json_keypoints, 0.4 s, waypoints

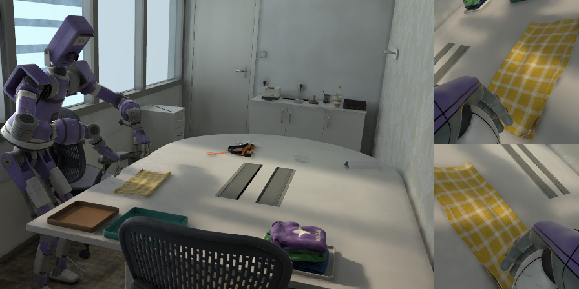R 452 -146 91, -9 -4 -99, 88 47 -10, 34, tips 15 22 125, 21 72 125, 4 72 126, -13 72 122. L 444 189 92, -9 4 -99, -88 47 10, 34, tips 15 -22 124, 21 -72 125, 4 -71 125, -13 -72 122. Base. Camera 1470 -1907 782, -26 93 -26, 96 29 6
{"right": {"points": [463.3, -141.0, 209.9, 428.1, -158.9, 93.3, 475.9, -133.5, 87.7], "thumb": [14.9, 22.3, 124.7], "index": [21.0, 71.7, 125.5], "middle": [4.0, 71.7, 125.5], "ring": [-12.7, 72.4, 121.9]}, "left": {"points": [455.6, 184.4, 211.4, 420.7, 202.1, 94.8, 468.1, 176.7, 89.2], "thumb": [15.2, -22.4, 124.1], "index": [21.1, -71.6, 125.3], "middle": [4.1, -71.3, 125.1], "ring": [-12.7, -71.9, 121.9]}, "base": [0.0, 0.0, 0.000]}

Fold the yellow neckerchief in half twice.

{"right": {"points": [455.6, -138.6, 220.3, 426.6, -158.6, 102.3, 471.3, -127.4, 98.7], "thumb": [15.1, 22.2, 124.8], "index": [21.0, 72.0, 125.9], "middle": [4.0, 71.9, 125.6], "ring": [-12.7, 73.0, 121.8]}, "left": {"points": [454.5, 196.0, 221.7, 425.0, 216.4, 104.0, 469.5, 185.0, 100.1], "thumb": [15.0, -21.4, 124.4], "index": [21.1, -72.1, 125.3], "ring": [-12.7, -72.7, 121.8]}, "base": [0.7, 0.0, 0.000]}
